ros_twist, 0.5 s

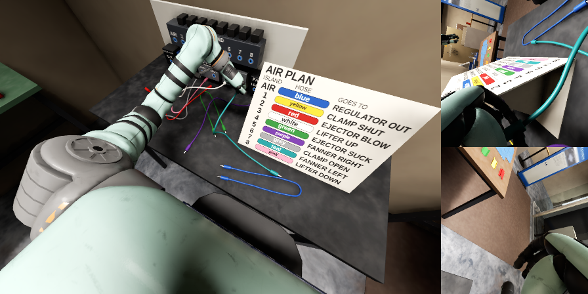R 356 -350 264, -30 17 -94, -50 -87 0, 12, tips 15 22 90, 14 57 92, 5 37 62. L 519 212 154, 45 -13 -89, 27 96 0, 2, tips 14 -28 90, 16 -47 91, 6 -38 53. Base. Head 30 56. Camera 101 36 535, 40 28 -87, 50 -87 -5

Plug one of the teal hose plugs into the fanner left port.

right_twist: {linear: {x: 0.000, y: 0.000, z: 0.000}, angular: {x: 0.00, y: 0.00, z: 0.00}}
right_gripper: {position: 0.012}
right_thumb: {thumb_x: 0.000, thumb_y: 0.000, thumb_z: 0.000}
right_index: {index_x: 0.000, index_y: 0.000, index_z: 0.000}
right_middle: {middle_x: 0.000, middle_y: 0.000, middle_z: 0.000}
left_twist: {linear: {x: 0.091, y: 0.020, z: -0.114}, angular: {x: -0.02, y: -0.22, z: 0.36}}
left_gripper: {position: 0.000}
left_thumb: {thumb_x: 0.000, thumb_y: 0.000, thumb_z: 0.000}
left_index: {index_x: 0.000, index_y: 0.000, index_z: 0.000}
left_middle: {middle_x: 0.000, middle_y: 0.000, middle_z: 0.000}
cmd_vel: {linear: {x: 0.000, y: 0.000}, angular: {z: 0.000}}
head: {pan: 0.00, tilt: 0.00}
